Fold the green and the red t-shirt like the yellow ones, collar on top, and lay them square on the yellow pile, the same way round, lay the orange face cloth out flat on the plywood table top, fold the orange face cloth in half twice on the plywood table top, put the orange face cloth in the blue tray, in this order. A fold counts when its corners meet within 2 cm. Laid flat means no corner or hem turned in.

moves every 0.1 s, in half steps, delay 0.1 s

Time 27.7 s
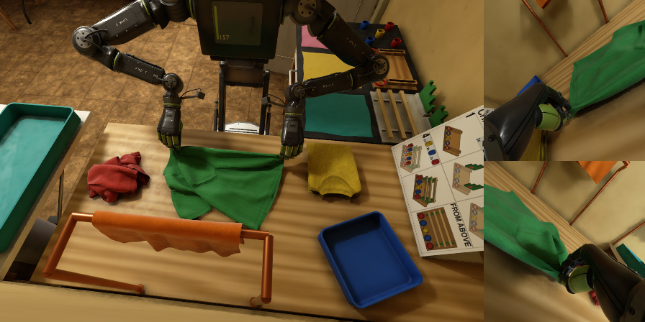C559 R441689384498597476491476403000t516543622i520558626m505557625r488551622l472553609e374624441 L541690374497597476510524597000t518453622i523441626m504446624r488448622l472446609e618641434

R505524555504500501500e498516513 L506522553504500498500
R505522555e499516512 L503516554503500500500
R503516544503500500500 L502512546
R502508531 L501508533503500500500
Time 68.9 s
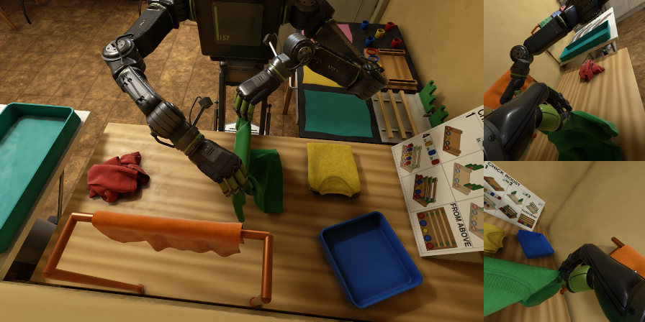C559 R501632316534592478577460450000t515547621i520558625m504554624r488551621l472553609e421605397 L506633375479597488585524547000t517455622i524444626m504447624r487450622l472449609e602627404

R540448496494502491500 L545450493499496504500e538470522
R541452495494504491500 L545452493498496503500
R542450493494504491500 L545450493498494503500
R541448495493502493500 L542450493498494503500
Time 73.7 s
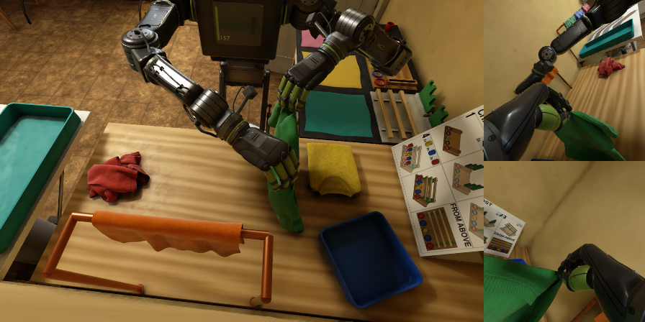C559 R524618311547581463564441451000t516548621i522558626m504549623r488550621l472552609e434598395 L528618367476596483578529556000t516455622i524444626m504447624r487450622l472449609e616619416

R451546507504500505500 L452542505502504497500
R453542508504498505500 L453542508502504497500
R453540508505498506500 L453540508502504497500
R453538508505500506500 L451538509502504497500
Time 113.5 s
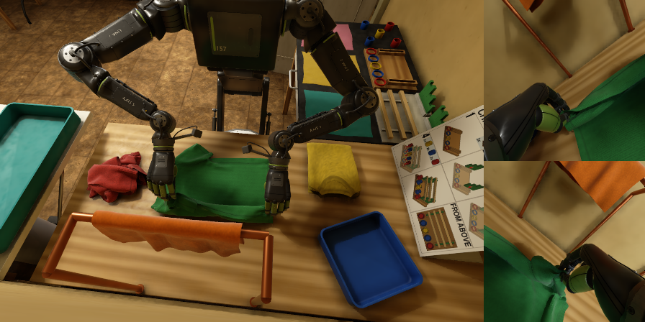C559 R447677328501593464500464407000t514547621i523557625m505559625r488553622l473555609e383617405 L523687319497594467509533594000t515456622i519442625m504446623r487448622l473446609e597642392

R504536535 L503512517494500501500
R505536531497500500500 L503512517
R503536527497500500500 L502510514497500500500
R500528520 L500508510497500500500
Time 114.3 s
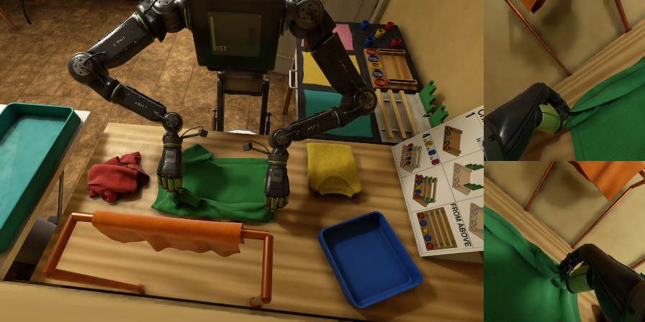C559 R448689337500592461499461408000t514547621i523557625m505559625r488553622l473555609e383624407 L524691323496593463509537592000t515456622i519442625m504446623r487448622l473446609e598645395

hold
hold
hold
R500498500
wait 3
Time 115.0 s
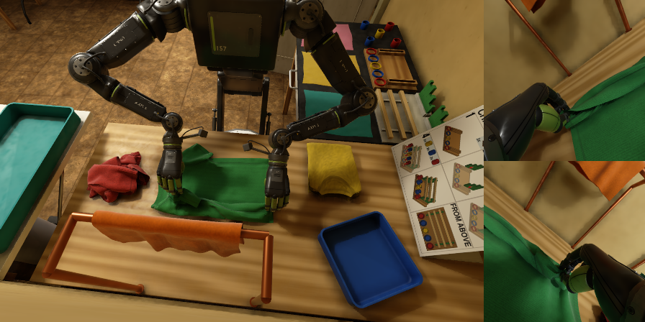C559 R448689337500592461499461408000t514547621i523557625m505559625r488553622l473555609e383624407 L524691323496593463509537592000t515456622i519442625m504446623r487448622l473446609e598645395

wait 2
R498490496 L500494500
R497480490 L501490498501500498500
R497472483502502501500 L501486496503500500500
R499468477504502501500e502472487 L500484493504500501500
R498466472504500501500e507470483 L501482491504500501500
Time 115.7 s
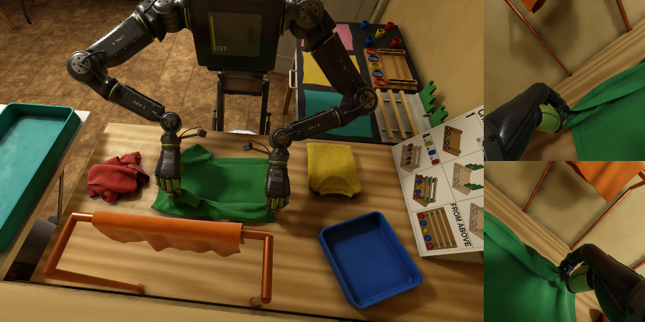C559 R447685334500592461499461408000t514547621i523557625m505559625r488553622l473555609e383620406 L524689322496593464509536593000t515456622i519442625m504446623r487448622l473446609e598644394

R497466470504500501500e505472486 L501484491504500498500
R498470469504500501500e508478486 L500486490506500499500
R496472468504500501500e507478487 L498486489506500499500
R496476465504500501500e512478484 L499488487506500499500
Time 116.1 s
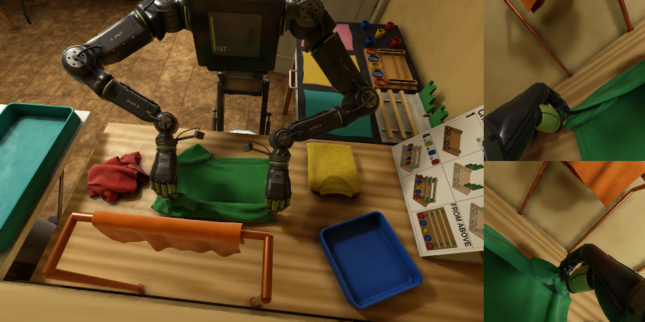C559 R446679327499594465499465406000t514547621i523557625m505559625r488553622l473555609e384615403 L524686319497595468509532594000t515456622i519442625m504446623r487448622l473446609e597642392

R494478461506498499500 L500490486507500500500
R495482459507498500500 L500492483507500500500e493482483
R495484459507496500500 L500494483508500499500e490484483
R495484459507496500500 L500494483508500499500e489490485
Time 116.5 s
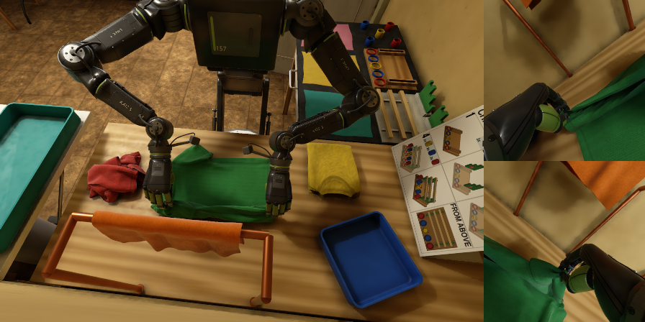C559 R445675318500595470500470405000t514547621i523557625m505559625r488553622l473555609e387610399 L524685316497596473509527596000t515456622i519442625m504446623r487448622l473446609e595639389

R494488461507496500500 L500494483507500500500
R495492469507496500500 L499494487506500499500
R499492477504496501500 L500494490503500500500
R500494490 L501496496503500500500
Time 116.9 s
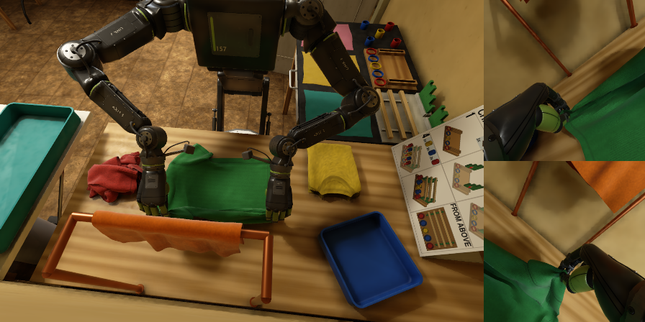C559 R444673310501597475504475403000t514547621i523557625m505559625r488553622l473555609e390607396 L524684312498598478509522597000t515456622i519442625m504446623r487448622l473446609e593637386

hold
hold
hold
hold
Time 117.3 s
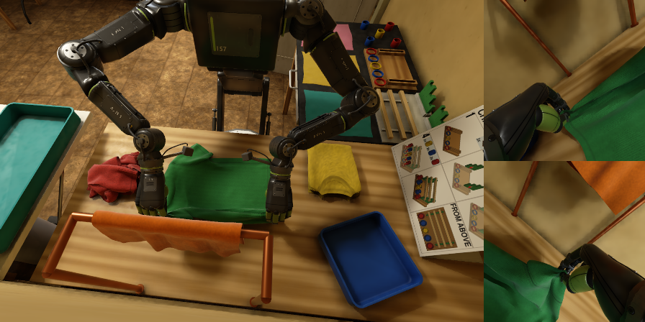C559 R444673309501597475504475403000t514547621i523557625m505559625r488553622l473555609e390607396 L524684312498598480509521597000t515456622i519442625m504446623r487448622l473446609e593637386

hold
hold
hold
hold
L499498502
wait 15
R500502493503498500500
R498506482503496500500 L500500500
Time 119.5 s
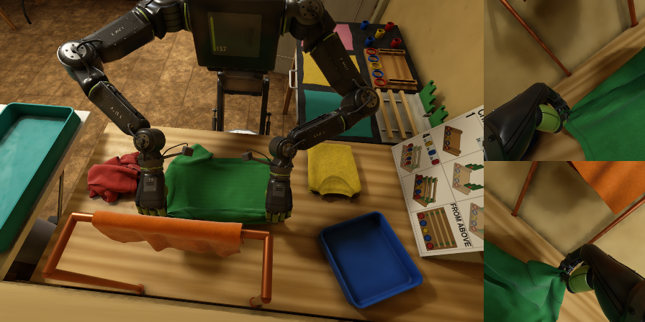C559 R444673309501597476505476403000t514547621i523557625m505559625r488553622l473555609e391607396 L524684312498598480509521597000t515456622i519442625m504446623r487448622l473446609e593637386

R501512471503494500500 L500502497
R502518467504492501500 L501504496503500500500
R502522467507490500500 L499504494
R499526470507490500500e535498476 L499504494503500500500
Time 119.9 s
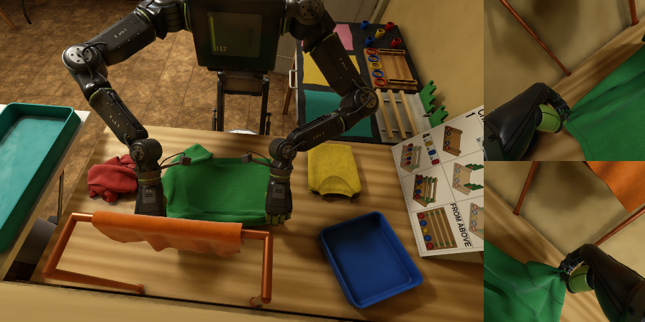C559 R444678301502598480511480403000t514547621i523557625m505559625r488553622l473555609e396608392 L523686311498598481509519598000t515456622i519442625m504446623r487448622l473446609e592637385

R500530483507490500500 L498506496504500501500
R501536496509488501500 L498506496504500501500
R503540507509490501500 L498506496503500500500
R505538511506490502500 L500506497503500500500
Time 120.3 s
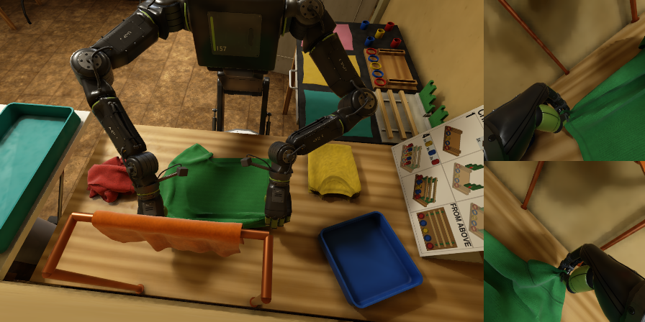C559 R444686299503599487519487403000t514547621i523557625m505559625r488553622l473555609e401609388 L523688309498599484509516598000t515456622i519442625m504446623r487448622l473446609e590637385

R503540517506492502500 L498506499
R504536522508494503500 L498504499503500500500
R502528521506494502500 L500504500
R501518516504496501500
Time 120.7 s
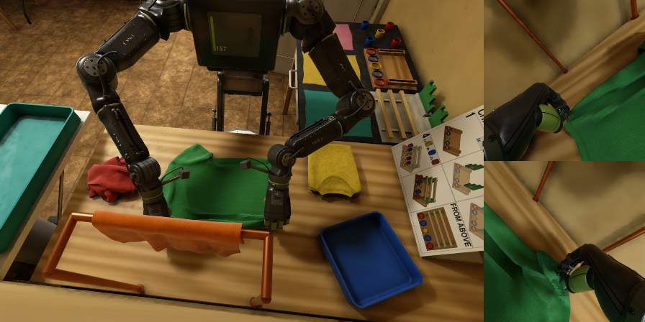C559 R445694303502600492524492403000t514547621i523557625m505559625r488553622l473555609e402612388 L523689309499599486509514599000t515456622i519442625m504446623r487448622l473446609e589638384

R500508510 L500500503
hold
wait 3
Rt503513494i497489496m500495498r500503500l499503500
Rt501494501i498502499m499504500r500508500l499510501
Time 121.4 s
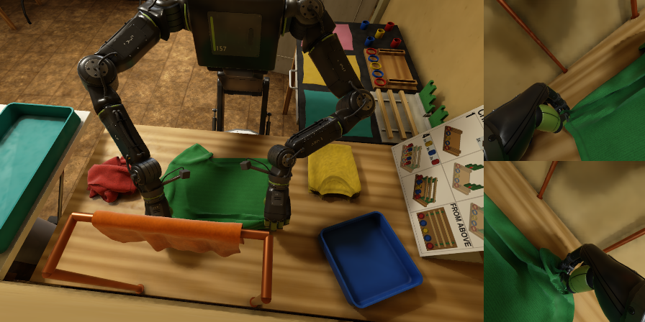C559 R445695304502600493525493403000t514547621i523557625m505559625r488553622l473555609e402612388 L523689309499599486509514599000t515456622i519442625m504446623r487448622l473446609e589638384

Rt501478503i498512500m499512500r500519501l500516500
Rt501474503i499515500m500513500r500515500l500513500
Rt500477502i500513500m500511500r500511500l501508499
Rt500490501i500506500m500504500r500505499l500506499
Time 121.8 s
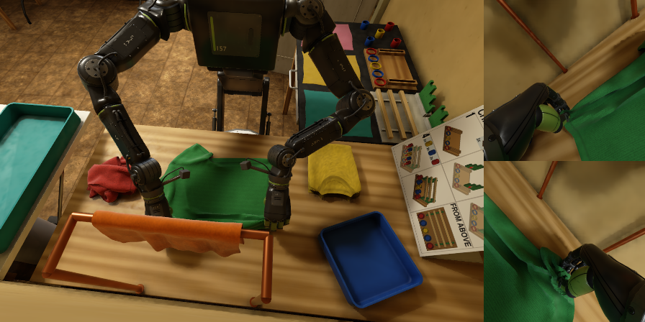C559 R445695304502600493525493403029t515526624i521570625m504570625r487569622l472570610e402612388 L523689309499599486509514599000t515456622i519442625m504446623r487448622l473446609e589638384

Ri500501500
Rt500501500l500503500
Rt500501500
hold
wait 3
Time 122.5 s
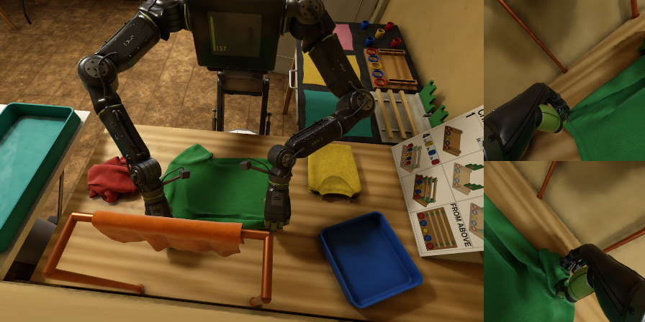C559 R445695304502600493525493403036t515521624i521572625m504572625r487573621l472575609e402612388 L523689309499599486509514599000t515456622i519442625m504446623r487448622l473446609e589638384

R501498506
Re505494496
hold
hold
hold
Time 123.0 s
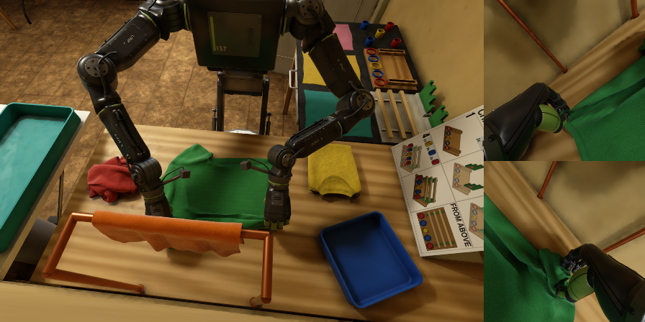C559 R445695304502600493525493403036t515521624i521572625m504572625r487573621l472575609e403611388 L523689309499599486509514599000t515456622i519442625m504446623r487448622l473446609e589638384

hold
R500496503
R499488502500498500500
R500478500502496501500
R498464499502494501500
R498454496503492502500
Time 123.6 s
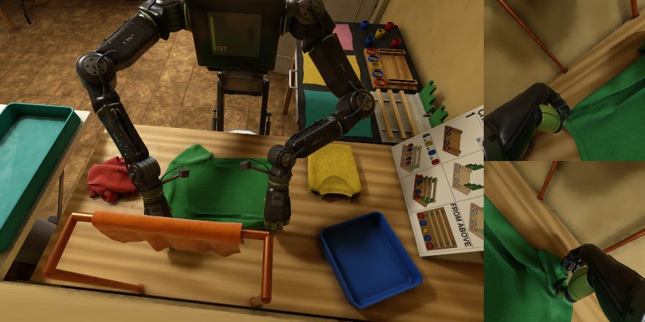C559 R445693304502600494527494404036t515521624i521572625m504572625r487573621l472575609e402609388 L523689309499599486509514599000t515456622i519442625m504446623r487448622l473446609e589638384

R500456486504490501500
R506462477503490500500
R507472476502492501500
R506482482502494501500
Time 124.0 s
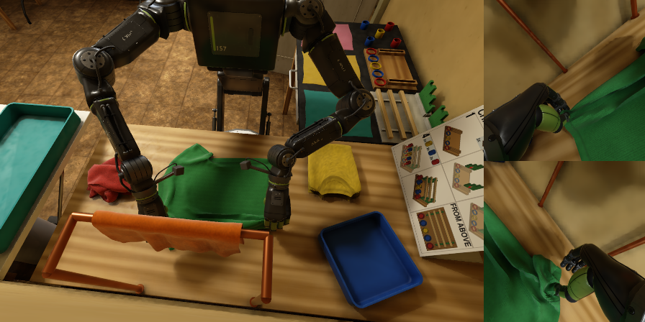C559 R445684300501600496533496406036t515521624i521572625m504572625r487573621l472575609e404607386 L523689309499599486509514599000t515456622i519442625m504446623r487448622l473446609e589638384

R504492491
hold
hold
hold
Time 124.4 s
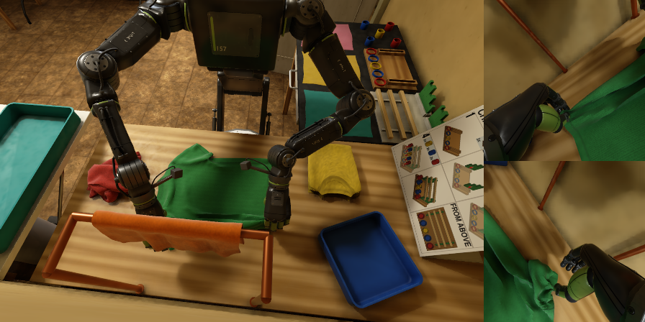C559 R446683297501600497535497406036t515521624i521572625m504572625r487573621l472575609e406608386 L523689309499599486509514599000t515456622i519442625m504446623r487448622l473446609e589638384

hold
R500496503
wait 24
R504504498500502500500r500499500
R507514493502506501500t500505500i500497500m500499500r500498500l500498500
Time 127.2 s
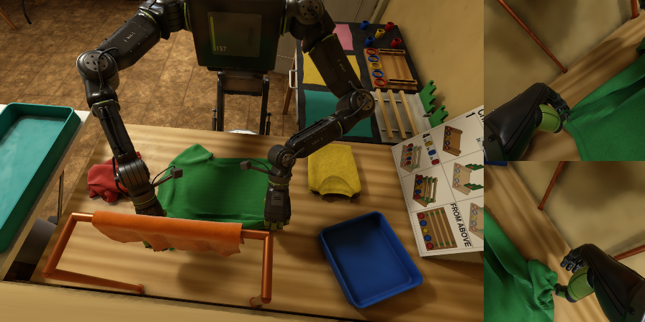C559 R446683297501600497535497406036t515521624i521572625m504572625r487573621l472575609e406608385 L523689309499599486509514599000t515456622i519442625m504446623r487448622l473446609e589638384

R510526490503510502500t500501500i500499500m500501500
R511536488503512502500t500506499i500497499m500499500
R509540491502510501500t500499500i500499500m500498500
R507540497500508500500e531524490
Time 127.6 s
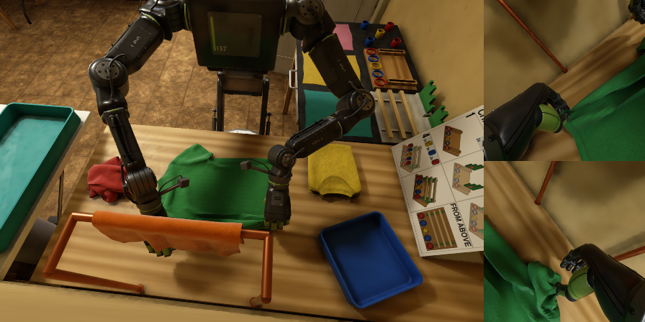C559 R448691294500600500527500404030t515525624i521570625m504572625r487571621l472573609e413613383 L523690309499599486509514599000t515456622i519442625m504446623r487448622l473446609e589638384

R502530501i500501501
R500520503
R500510503
hold
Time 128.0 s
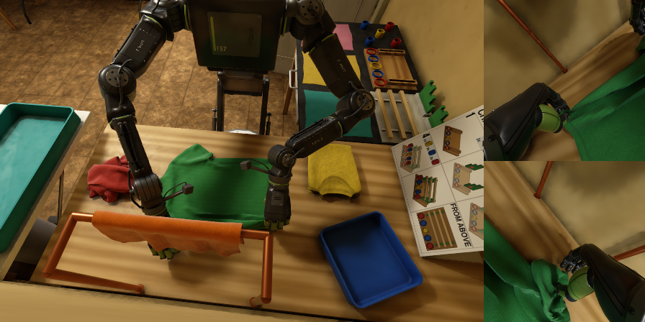C559 R449696294500600500525499403032t515523624i521571626m504570625r487571621l472573609e416616382 L523689309499599486509514599000t515456622i519442625m504446623r487448622l473446609e590638384

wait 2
R499498504
R499500504 L499498502
R499502504
R500504503
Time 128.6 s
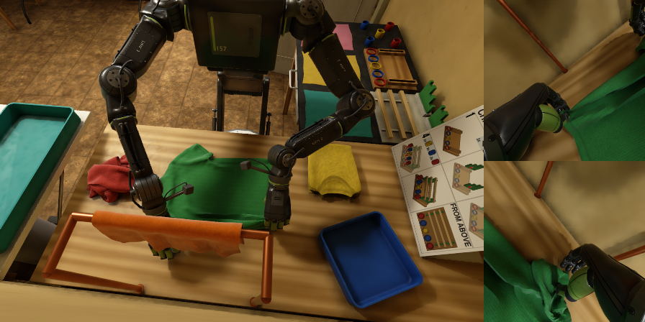C559 R448697294500600499526499403032t515523624i521571626m504570625r487571621l472573609e416616382 L523690309499599486509514599000t515456622i519442625m504446623r487448622l473446609e589638384

R500504503
R499504504
R499502504
R499504504
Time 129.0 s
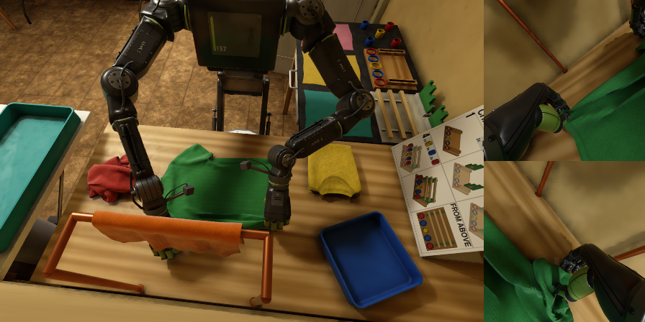C559 R449698294500600499526499403032t515523624i521571626m504570625r487571621l472573609e416617382 L523690309499599486509514599000t515456622i519442625m504446623r487448622l473446609e589638384

R500506503i500498499r500495500l500496500
Rt500507499i500495499m500499500r500493500l500494500
R499506504t501513497i500492498m500497499
Rt502519495i500491498m500496499
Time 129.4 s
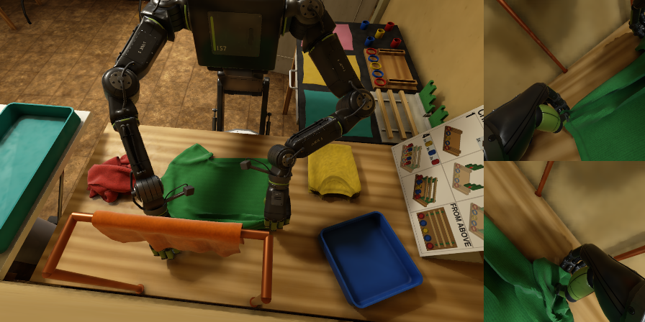C559 R449698294500600499525499403029t515525624i521567625m504570625r487566621l472568609e417618382 L523689309499599486509514599000t515456622i519442625m504446623r487448622l473446609e589638384

Rt502519495i500490498m500495499l500498500
Rt501515495i500492498m500495499r500499500l500498500
R499504504t500508498i500494499m500495500r500497500l500497500
Rt500502500i500497499r500496500l500496500
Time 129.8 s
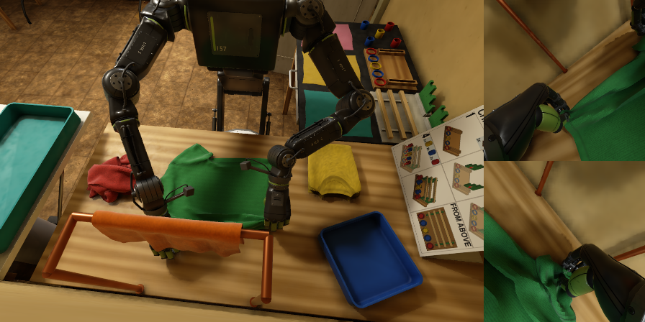C559 R449699294500600499526499403003t517543619i521558623m504564623r487564621l472566609e417618382 L523690309499599486509514599000t515456622i519442625m504446623r487448622l473446609e589638384

R500504507t500498502i500498500m500499501r500496500l500496500
Rt499495502i500499500r500497500l500497500
R498506506t499494503i500500501r500497500l500498500
Rt499493502i500501501m500501501l500498500
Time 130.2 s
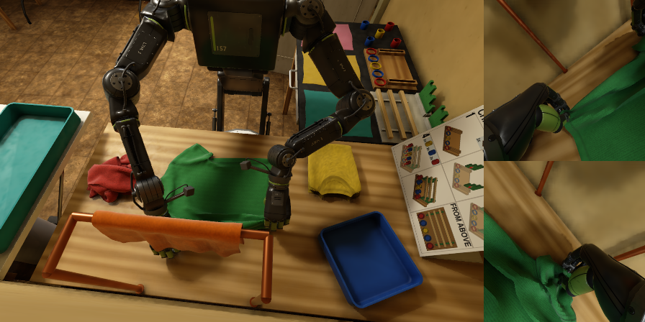C559 R449699294500600499526499403003t516541621i521558624m504561623r487559621l472561609e417619382 L523689309499599486509514599000t515456622i519442625m504446623r487448622l473446609e589638384

Rt499493502i500502501
Rt499493502i500503501m500501501r500501500l500501500
Rt499492503i500504501m500502501
R500508507502500501500t500497502i500502501m500501501r500500501l501500500
Rt500502500i500499500m500499500r500499500
Rt501505499i500496499
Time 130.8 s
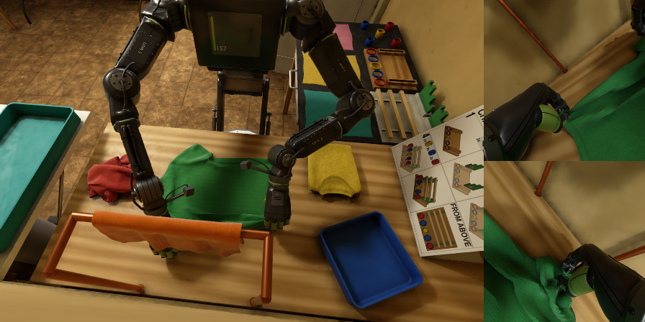C559 R449699293500600499525499403007t515539622i521559625m504563625r487559622l472561609e417619382 L523689309499599486509514599000t515456622i519442625m504446623r487448622l473446609e589638384

R498508506t501508497i500494498m500497499r500499500l500499500
R498506506t501512496i499492498m500496499r500499500l500499500
Rt502514494i499491497m500495498
Rt502519492i499488496m500494498r500499500l500499500
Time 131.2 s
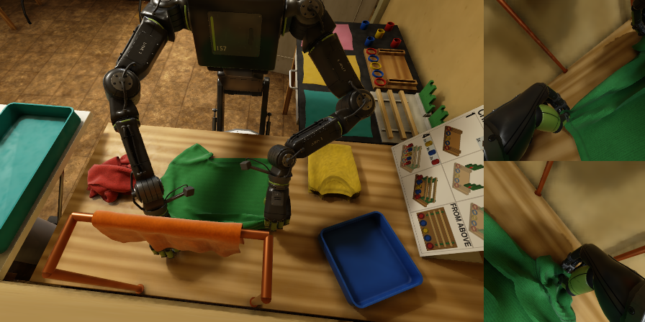C559 R449699293500600499525499403001t516543621i521557624m504560624r487557622l473559609e417619382 L523690309499599486509514599000t515456622i519442625m504446623r487448622l473446609e589638384

Rt503520491i500487495r500498500l500498500
Rm501495499
R498508506t503521490i499485494m501495498r500498500l500498500
Rm501494498r500498500l500498500
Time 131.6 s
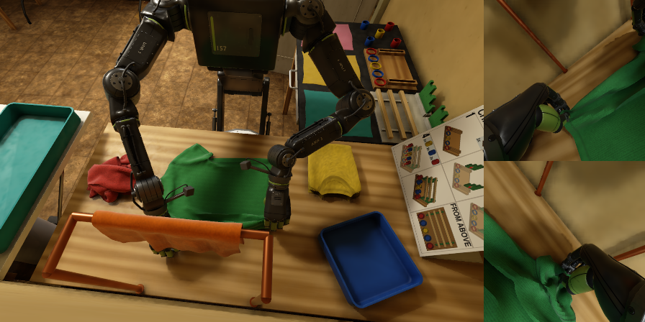C559 R448699293500600499525499403000t516544621i522557624m504558624r487555622l473557609e417619382 L523689309499599486509514599000t515456622i519442625m504446623r487448622l473446609e589638384

hold
Rm500494498
Ri499484494r500499500
hold
Rt504521489l500499500
R498508506m500494498r500499500
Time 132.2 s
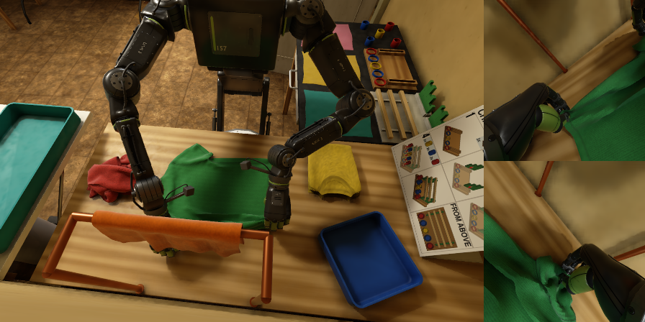C559 R449699294500600499525499403000t515544622i520557625m504557624r487553622l472555609e417619382 L523689309499599486509514599000t515456622i519442625m504446623r487448622l473446609e589638384

Rt504522489
hold
R498506506i499484494m501493497
R497500505502502501500 L499496502
R497490505l500499500
R496472502499504502500t504523489i500483493r500499500 L499494502
R497456500496506499500 L500492503501500498500
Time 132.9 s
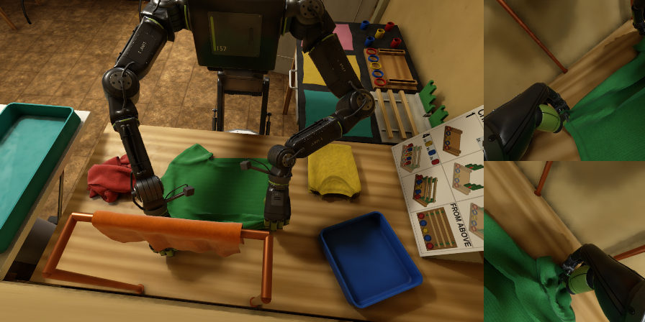C559 R448698294500600500524500403000t514544622i519557625m504557624r487553622l472554609e416616382 L523689309499599486509514599000t515456622i519442625m504446623r487448622l473446609e589638384

R498448503494506498500 L500490503
R498450506494506498500 L499490504500500500500
R499450509493506500500 L499492504
R499454512491506499500e482456504 L500492503497500500500
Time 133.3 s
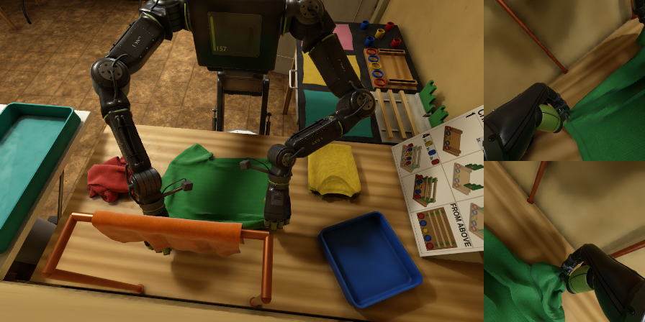C559 R448687294501600495520495402000t514544622i519557625m504557625r487552622l472554609e411607383 L523688309499599486509514599000t515456622i519442625m504446623r487448622l473446609e590637384

R498454513490506497500e475466511 L500490503494500501500
R496452517490506497500e466480517 L501492506494500501500
R494452518487508498500e460490521 L501492506494500501500
R496456519484506498500e463494520 L500492507494500501500
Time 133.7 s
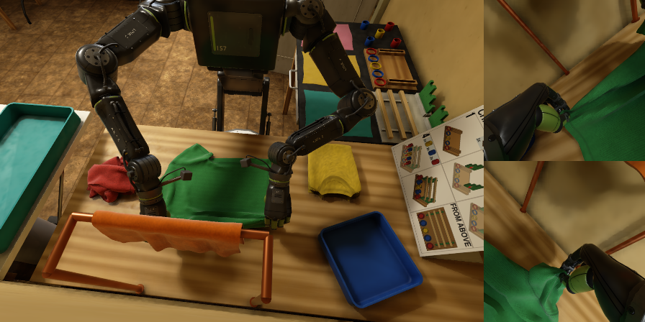C559 R447677296502599487515487402000t514544622i519557625m504557625r487552622l472554609e404602387 L523687309498599483509517598000t515456622i519442625m504446623r487448622l473446609e591637385

R497464518487504498500e474490516 L501492506496500499500
R498472513490504497500 L501496506496500499500
R499482509
hold
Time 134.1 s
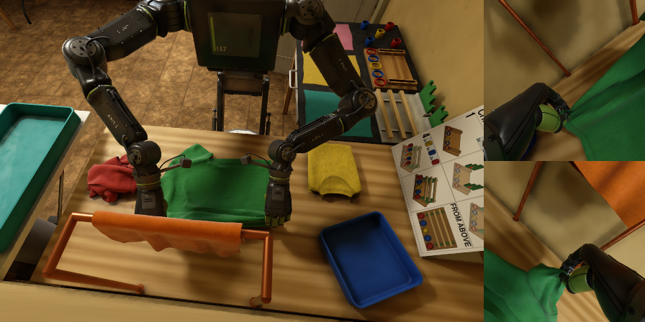C559 R447670298502597477511477403000t514544622i519557625m504557625r487552622l472554609e399600390 L523685310498598480509521597000t515456622i519442625m504446623r487448622l473446609e592638385

R499498502
hold
hold
hold
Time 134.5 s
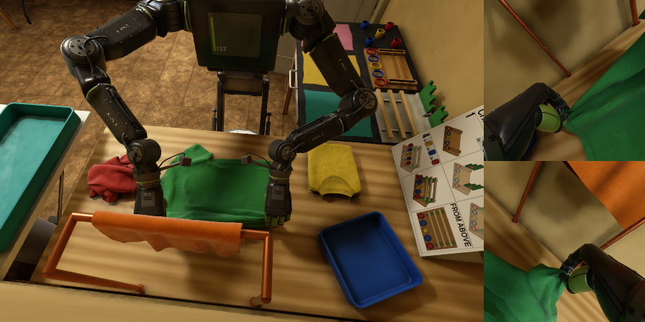C559 R447670298502597477511477403000t514544622i519557625m504557625r487552622l472554609e399600390 L523685310498598480509521597000t515456622i519442625m504446623r487448622l473446609e592638385

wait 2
R501494513496502499500
R501488523493502500500 L500496503497500500500
R502486536491502499500 L498496506494500501500
R503484544491502499500 L497498508494500501500
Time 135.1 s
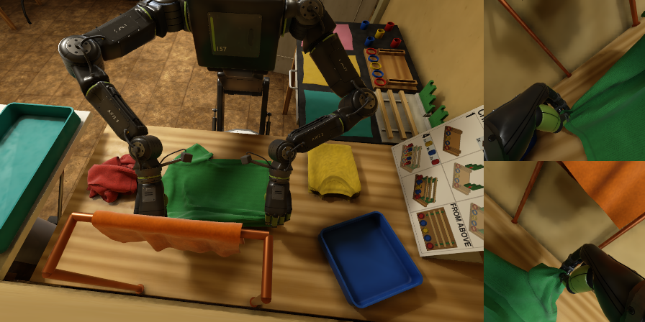C559 R447668302502596473510473404000t514544622i519557625m504557625r487552622l472554609e395601393 L523685310498597478509522597000t515456622i519442625m504446623r487448622l473446609e592638386

R502488548490502497500 L500498507493500500500
R501492550488504499500 L500498507493500500500
R502498548490504500500e476512520 L501498508493500500500
R503500547491502499500e480510518 L500498510492500501500
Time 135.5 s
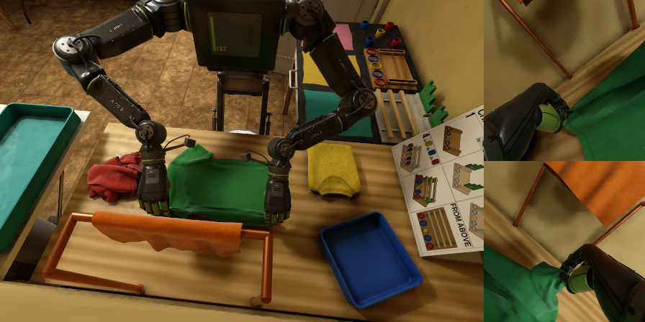C559 R447667313502594465507465407000t514544622i519557625m504557625r487552622l472554609e388604398 L523685311498596473509527596000t515456622i519442625m504446623r487448622l473446609e593639387

R502504548491502499500i501482493 L501502513492500501500e505504506
R502510548493502500500 L501502513494500501500
R503510544493502500500 L499500512494500501500
R501518543494502498500t504523489m500492497r500499500l500499500 L502506514493500500500
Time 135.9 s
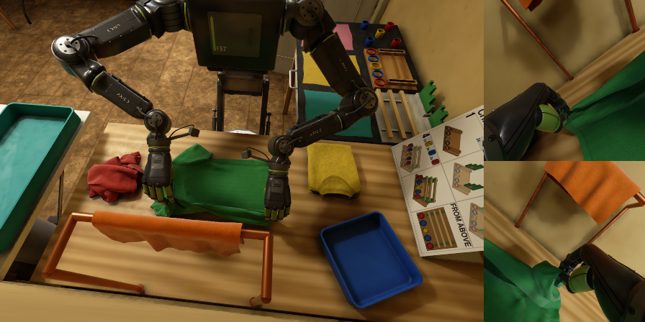C559 R448669322502591459506459409000t515545622i524555625m505557625r487552622l472554609e384608403 L523686313497595468509532594000t515456622i519442625m504446623r487448622l473446609e594640389

R501518543494502498500 L502506514492500501500
R501520543494502501500 L501506516492500501500
R504524542494502501500m500491496r500499500l500499500 L501508516492500501500
R504528540493504500500t504522488 L501508516493500500500
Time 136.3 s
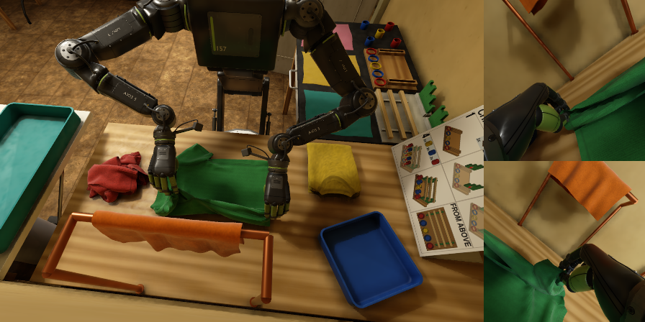C559 R448673331502589455504455411000t515546622i524555625m504558625r487551622l472553609e382614406 L523688316496592462509538592000t515456622i519442625m504446623r487448622l473446609e596643392

R502532536e501526506 L501510516493500500500
R500534532496502499500i496484493e502522504 L501508513493500500500
R502538528496502499500 L501510513494500501500
R505540528497502500500 L501510516494500501500
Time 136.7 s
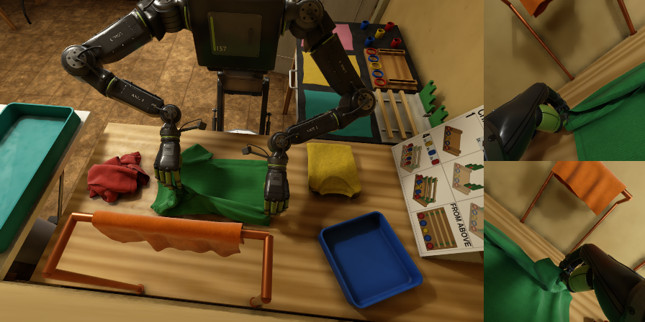C559 R449681338501588452502452412000t514547621i525554625m503558625r487550622l472552609e382620407 L523690319496590458509543590000t515456622i519442625m504446623r487448622l473446609e596646394

R503540524497502500500 L502512514494500501500
R502540521497502500500 L502512511494500501500
R501534516497500500500 L500510510494500501500
R500522510497500500500 L500506507
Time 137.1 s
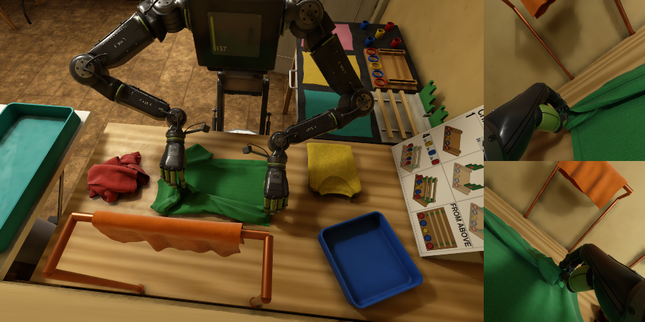C559 R449690342500587450501450413000t514547621i525554625m503558625r487550622l472552609e383627408 L523693321496589454509546588000t515456622i519442625m504446623r487448622l473446609e597648397

R501510506
L500498503
hold
R500498503
hold
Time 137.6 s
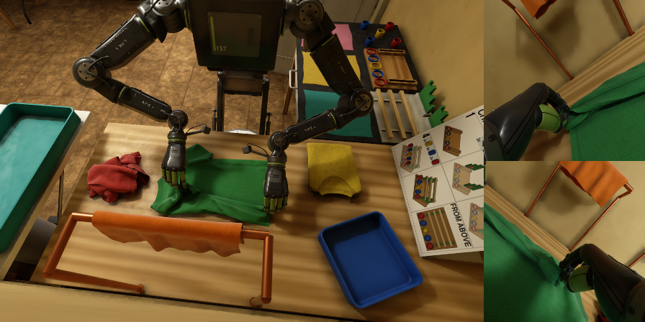C559 R449691342500586449501449414000t514547621i525554625m503558625r487550622l472552609e383628409 L523693321495588454509547588000t515456622i519442625m504446623r487448622l473446609e597648397

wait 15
R501488496e500486493 L500496500
R501474488 L501494498
R502462480503498500500 L501490496501500498500
R501456474506498499500 L500486493503500500500
